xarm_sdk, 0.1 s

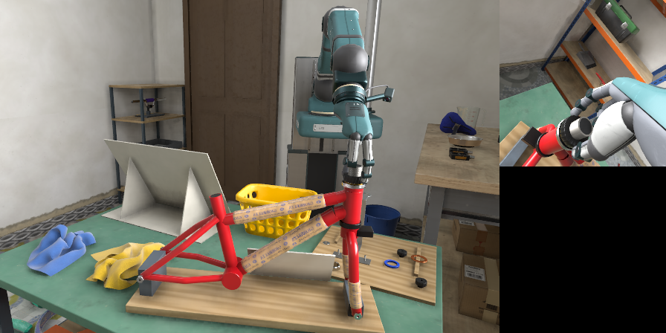R 795 -47 1048, 0 0 -100, 100 -9 0, 18, tips 1 23 124, 29 67 125, 6 45 71. Base. Camera 1470 -211 1234, -97 -6 -26, -6 100 2
arm.set_servo_cartesian([794.9, -47.4, 1047.7, -179.8, -0.1, 85.0])
arm.set_gripper_position(160)
arm.move_thumb(0.8, 22.7, 124.4)
arm.move_index(29.3, 67.2, 125.0)
arm.move_middle(6.2, 44.5, 70.7)
base.move(0.0, 0.0, 0.0)

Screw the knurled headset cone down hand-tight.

arm.set_servo_cartesian([794.5, -47.5, 1048.4, -179.8, -0.1, 85.0])
arm.set_gripper_position(60)
arm.move_thumb(15.8, 32.7, 122.5)
arm.move_index(19.3, 59.2, 122.0)
arm.move_middle(6.2, 44.5, 70.0)
